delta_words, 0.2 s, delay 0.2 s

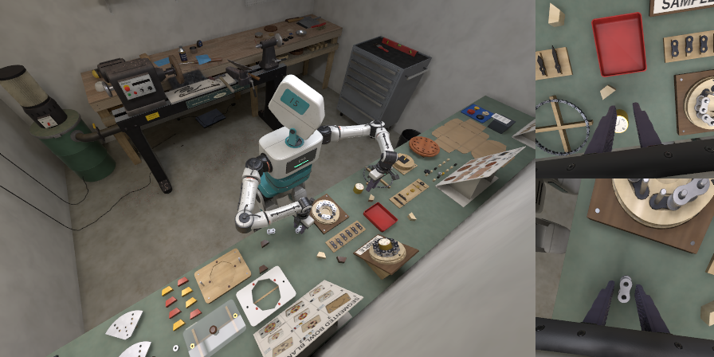R 168 1212 577, 0 100 0, 67 0 -74, 40. L 589 1088 772, -1 100 0, -84 0 -55, 32. Base. Camera 2095, -1 79 61, 100 1 0

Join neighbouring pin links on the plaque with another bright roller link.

R down 9 tipaway 0 L right 0 tipaway 0 B500500500
